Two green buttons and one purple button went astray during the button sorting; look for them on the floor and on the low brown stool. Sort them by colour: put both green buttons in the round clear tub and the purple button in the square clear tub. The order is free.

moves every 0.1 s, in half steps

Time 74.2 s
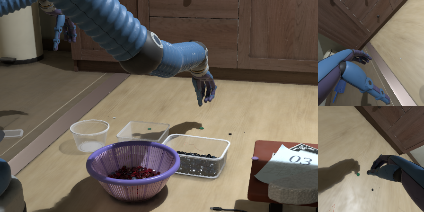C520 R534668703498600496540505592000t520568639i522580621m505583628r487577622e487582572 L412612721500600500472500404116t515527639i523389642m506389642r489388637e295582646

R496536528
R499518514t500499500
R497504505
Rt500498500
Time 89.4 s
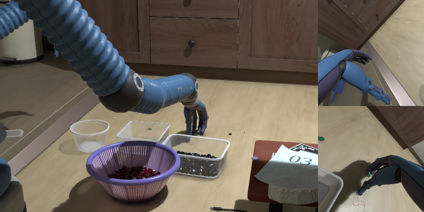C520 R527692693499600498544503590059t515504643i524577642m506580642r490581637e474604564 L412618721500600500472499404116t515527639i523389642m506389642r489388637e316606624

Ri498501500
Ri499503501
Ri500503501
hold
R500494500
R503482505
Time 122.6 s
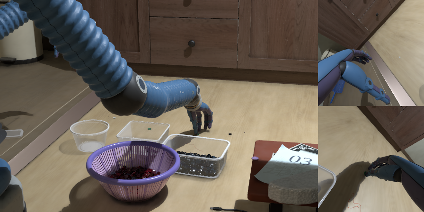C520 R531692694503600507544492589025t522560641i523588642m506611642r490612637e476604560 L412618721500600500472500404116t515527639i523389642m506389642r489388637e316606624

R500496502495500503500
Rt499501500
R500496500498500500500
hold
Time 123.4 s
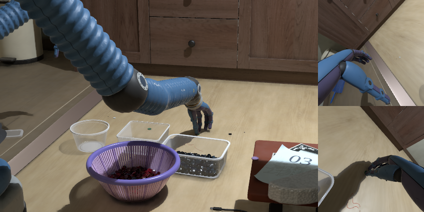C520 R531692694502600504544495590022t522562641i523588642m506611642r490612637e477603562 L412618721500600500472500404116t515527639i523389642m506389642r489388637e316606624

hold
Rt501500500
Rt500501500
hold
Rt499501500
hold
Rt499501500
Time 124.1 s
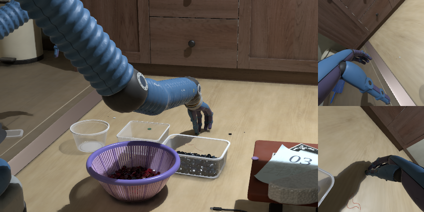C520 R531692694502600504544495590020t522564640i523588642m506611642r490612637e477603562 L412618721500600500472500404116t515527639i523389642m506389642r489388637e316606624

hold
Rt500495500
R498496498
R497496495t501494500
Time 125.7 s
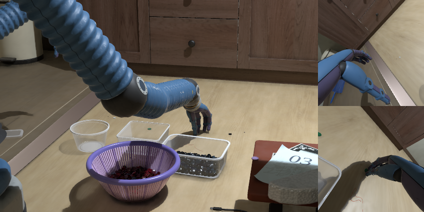C520 R529692691502600504544495590024t522561640i523588642m506611642r490612637e477605558 L412618721500600500472500404116t515527639i523389642m506389642r489388637e316606624

Rt500497501
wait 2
R498492500
R498488502
R498490510
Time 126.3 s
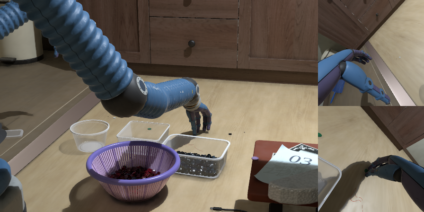C520 R529692691502600504544495590026t522558641i523588642m506611642r490612637e477605557 L412618721500600500472500404116t515527639i523389642m506389642r489388637e316606624

R499494514
R498498510
R500500502
R500500500
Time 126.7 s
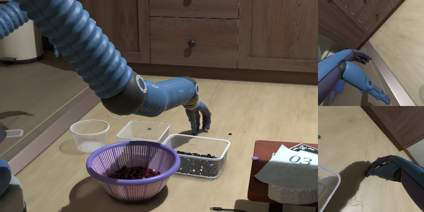C520 R529692693502600504544495590026t522559641i523588642m506611642r490612637e476604560 L412618721500600500472500404116t515527639i523389642m506389642r489388637e316606624

R500500500
Rt500500501
hold
Rt500498501
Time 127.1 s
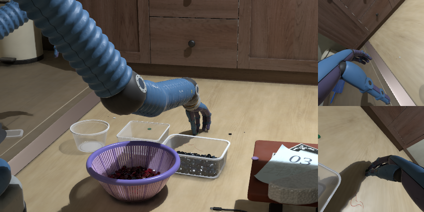C520 R529693693502600504544495590025t522560641i523588642m506611642r490612637e476604560 L412618721500600500472500404116t515527639i523389642m506389642r489388637e316606624

Rt500497501
Rt500496500
Rt500499499
R498492498t500503497
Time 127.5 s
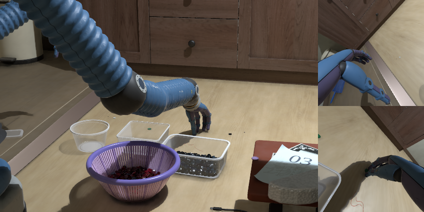C520 R529693693502600504544495590027t522558641i523588642m506611642r490612637e476604560 L412618721500600500472499404116t515527639i523389642m506389642r489388637e316606624

R500488500t501507497
R500486502t500501500
R501486504t500497502
R500490510t499496502
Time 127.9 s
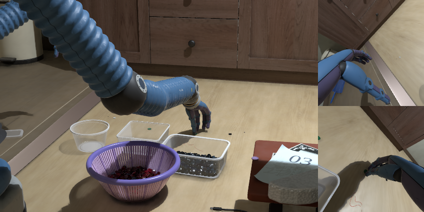C520 R529691693502600504544495590024t522561640i523588642m506611642r490612637e476604560 L412618721500600500472500404116t515527639i523389642m506389642r489388637e316606624

R499494514
R498496510
R500498502
hold
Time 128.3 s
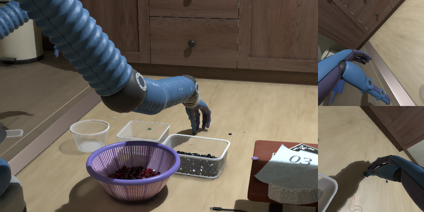C520 R529691695502600504544495590026t521559641i523588642m506611642r490612637e476603562 L412618721500600500472500404116t515527639i523389642m506389642r489388637e316606624

hold
hold
Ri500498500
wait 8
R500496502
R500498502
R500500502
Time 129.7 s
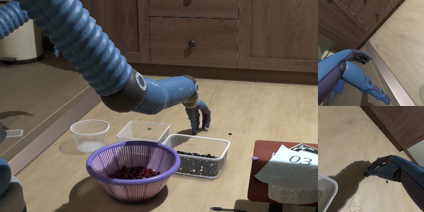C520 R529692696502600504544495590025t521559641i523586642m506611642r490612637e476603563 L412618721500600500472500404116t515527639i523389642m506389642r489388637e316606624

R500502500
R498500500
hold
R498498498t501499501
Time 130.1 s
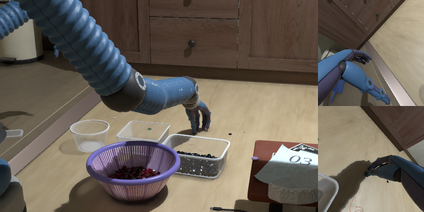C520 R529692696502600504544495590025t521559641i523586642m506611642r490612637e476603563 L412618721500600500472500404116t515527639i523389642m506389642r489388637e316606624

R499498496
R497498495t501498501
Rt501497501
R497498495t500496501
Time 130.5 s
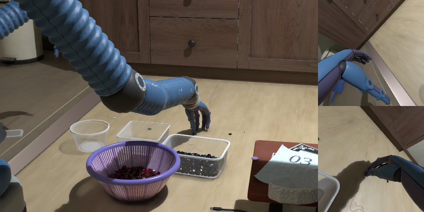C520 R529692695502600504544495590024t522559641i523586642m506611642r490612637e476603562 L412618721500600500472500404116t515527639i523389642m506389642r489388637e316606624

R497498493t500499500
R497500493t499502499
R497498495t499506498
R497498495t499507497
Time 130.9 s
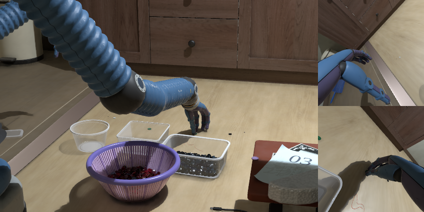C520 R528693694502600504544495590020t522563640i523586642m506611642r490612637e475604561 L412618721500600500472500404116t515527639i523389642m506389642r489388637e316606624

R499498496
R499496496t500502499
R499496496t500494502
Rt500492503i501498500
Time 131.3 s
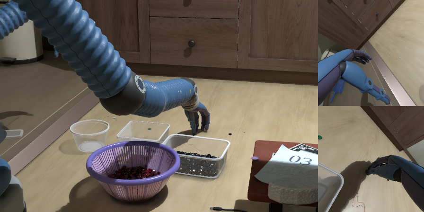C520 R528693694502600504544495590019t521565638i523587642m506611642r490612637e475604560 L412618721500600500472500404116t515527639i523389642m506389642r489388637e316606624

R498496498t500491503i501497500
Rt500490504
Rt500489504i499500500
Rt500490503i499501500
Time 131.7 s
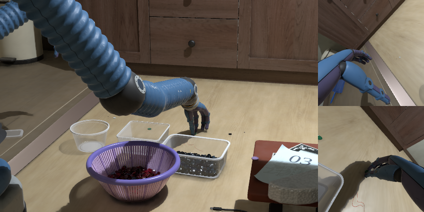C520 R528692693502600504544495590027t522556643i523585642m506611642r490612637e475604560 L412618721500600500472500404116t515527639i523389642m506389642r489388637e316606624

Rt500495501
Rt500502498i500501500
Rt500510496
R498494500t500513495
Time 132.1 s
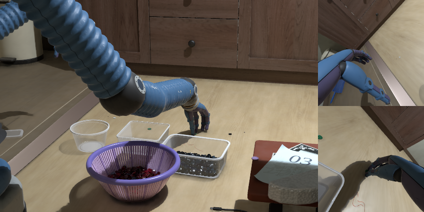C520 R528693693502600504544495590023t522561640i523586642m506611642r490612637e475605560 L412618721500600500472499404116t515527639i523389642m506389642r489388637e316606624

R500488500t501516494
R502486502496500501500t501510496
R503484507491500504500t500494502
R505484513489500506500t499488505
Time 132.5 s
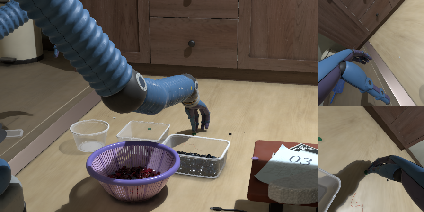C520 R528691694500600500544500590017t522567638i523586642m506611642r490612637e476603562 L412618721500600500472500404116t515527639i523389642m506389642r489388637e316606624

R507490516487500505500t499489505
R504494511491500504500
R499496504t500497501
hold
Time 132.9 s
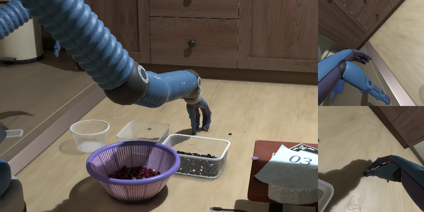C520 R529691696498600495544506590024t521559641i523586642m506611642r490612637e477600568 L412618721500600500472500404116t515527639i523389642m506389642r489388637e316606624

hold
R500494500
hold
Rm500509500r499507499
Rm500517496r497516495
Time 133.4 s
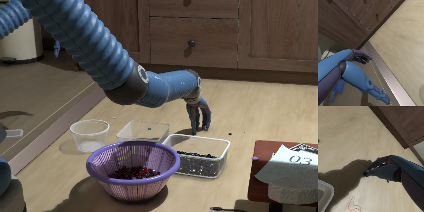C520 R529691696498600495544506590027t522558641i523586642m506614642r490614637e477600568 L412618721500600500472500404116t515527639i523389642m506389642r489388637e316606624

Rm500516496r497515495
Rm499512497r498511496
Rm499507499r499507498
Rm500506500r500505499
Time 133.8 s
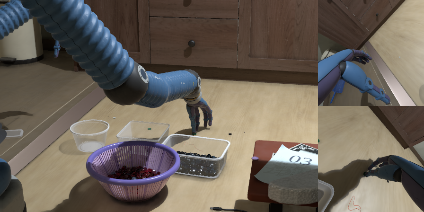C520 R529691696498600495544506590036t522558641i523586642m505632638r486632631e477600568 L412618721500600500472500404116t515527639i523389642m506389642r489388637e316606624

Rm500506500r500505499
Rm500506499r500505499
Rm500506499r499505499
Rt500500499m500506498r500504499
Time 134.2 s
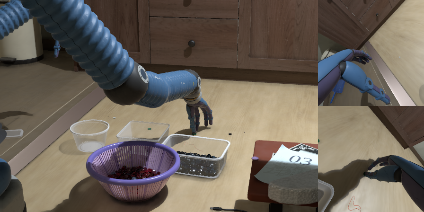C520 R529691696498600495544506590040t522559641i523586642m505642637r486640630e477600568 L412618721500600500472500404116t515527639i523389642m506389642r489388637e316606624

Rt501506498m500505499r500502499
Rt501508498
Rt501505499
Rt502512494
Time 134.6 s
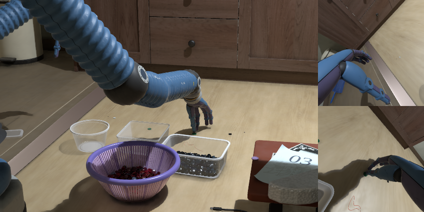C520 R529691696498600495544506590035t523566639i523586642m505646636r486641629e477600568 L412618721500600500472500404116t515527639i523389642m506389642r489388637e316606624

Rt499493502
Rt499491503
Rt499493503
hold
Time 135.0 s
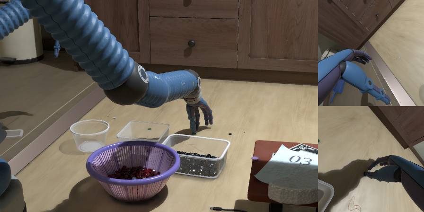C520 R529691696498600495544506590039t522562641i523586642m505646636r486641629e477600568 L412618721500600500472500404116t515527639i523389642m506389642r489388637e316606624

hold
hold
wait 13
R502482513
R505472525502500498500
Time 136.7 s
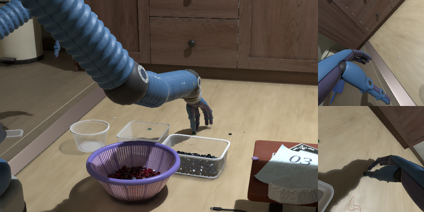C520 R529690697498600495544506590038t522563640i523586642m505646636r486641629e477600569 L412618721500600500472499404116t515527639i523389642m506389642r489388637e316606624

R506474534
R506486534502500498500
R504490523
hold
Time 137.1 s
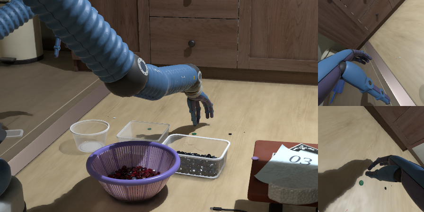C520 R530687703498600496544504590038t522563640i523586642m505646636r486641629e477597575 L412618721500600500472500404116t515527639i523389642m506389642r489388637e316606624

hold
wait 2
Rt500499500
Rt498490504i499504501m500490504r500498501
Rt496464508i497512501m499446508r500475508
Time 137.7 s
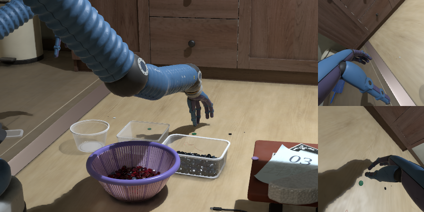C520 R530687703499600497544504590042t521556643i522589643m505637640r486638630e477597575 L412618721500600500472500404116t515527639i523389642m506389642r489388637e316606624

Rt495440505i494519500m500403479r502415497
Rt495428495i494519499m501411444r505399459
Rt497451492i496512499m501454446r505432435
Rt498472492r503480451
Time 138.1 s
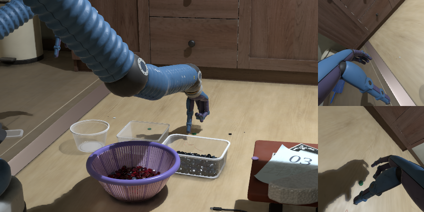C520 R530687703499600497544504590078t516480641i516611642m506535589r491531581e477597575 L412618721500600500472500404116t515527639i523389642m506389642r489388637e316606624

Rm501498491
Rm501500493r500500494
R498496500t500504502i500498500
Rt500508502i499495500r500500499
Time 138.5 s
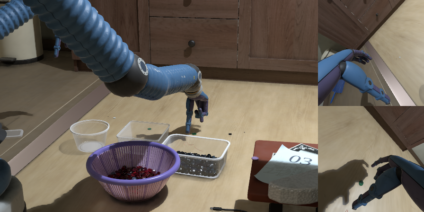C520 R530687703499600497544504590083t515474639i515610642m507534581r491531571e477597575 L412618721500600500472500404116t515527639i523389642m506389642r489388637e316606624

Rt500511502i499492500
Rt500510501i500490500
Rt500507503i501490500
Rt500510500i500490500
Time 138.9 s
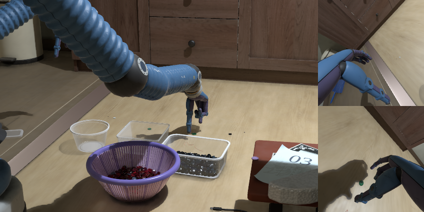C520 R530687703499600497544504590063t515488643i515597642m507535580r491531571e477597575 L412618721500600500472500404116t515527639i523389642m506389642r489388637e316606624

Rt500508499i500490500
Rt500507499i500490500
Rt500505500i500490500
Ri500490500
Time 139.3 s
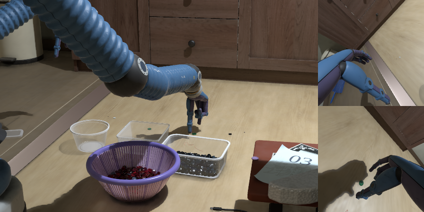C520 R530687703499600497544504590049t515495645i515583642m507535580r491531571e477597575 L412618721500600500472500404116t515527639i523389642m506389642r489388637e316606624

Ri500489500
Rt500505499i500489500
Rt500506501i500489500
Rt500508501i500490500
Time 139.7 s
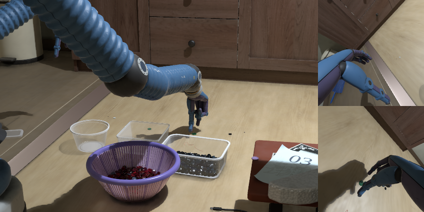C520 R530687703499600497544504590035t515502643i515568642m507535580r491531571e477597575 L412618721500600500472500404116t515527639i523389642m506389642r489388637e316606624

Rt500510501i500490500
Rt499511501i500490500
Rt499512501i500494500
Rt499512501i500496500
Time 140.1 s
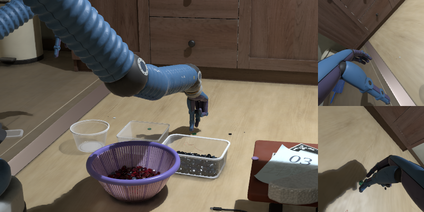C520 R530687703499600497544504590019t516513644i515558643m507536580r491531571e477597575 L412618721500600500472500404116t515527639i523389642m506389642r489388637e316606624

Rt499512500
Rt499511500
Rt498502500i500495498
R500496500t499514500i502484493m500498498r500501497
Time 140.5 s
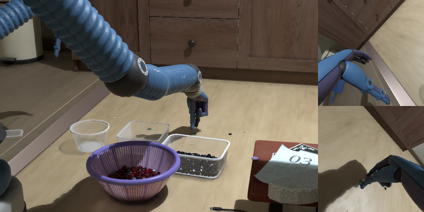C520 R530687703499600497544504590009t517521645i515553641m507536580r491531571e477597575 L412618721500600500472500404116t515527639i523389642m506389642r489388637e316606624

Rt498502500i500501500m500498501r500500499
Rt498503499m500498501r500500501
Rt498503499i499503501m500498501r500500501
Rt499518499i501485494m500499497r500501497
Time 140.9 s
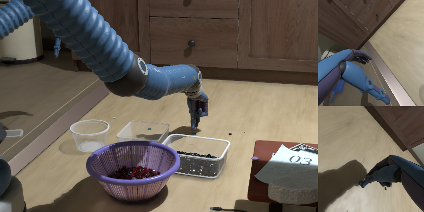C520 R530687703499600497544504590002t516527644i516552640m506536580r491532570e477597575 L412618721500600500472500404116t515527639i523389642m506389642r489388637e316606624

Rt498501500i499502501m500499500r500499500
Rt498497500i499508503r500499501
R500496498
Rm500499501
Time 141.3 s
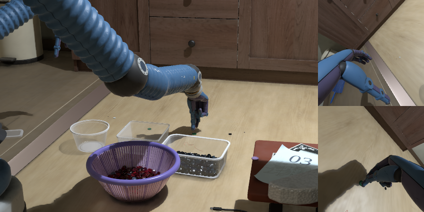C520 R530687703499600497544504590003t516527645i515555642m506535580r491531570e477597575 L412618721500600500472500404116t515527639i523389642m506389642r489388637e316606624

R498498500
hold
hold
R500496498
hold
